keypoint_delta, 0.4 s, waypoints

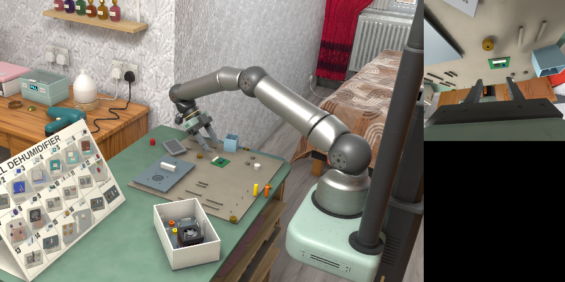R 38 839 1529, 57 73 -38, 57 -2 82, 52. Base. Camera 921, 2 47 88, 100 -5 0

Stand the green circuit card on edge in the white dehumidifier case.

R500513520505494497503496499 B500500500
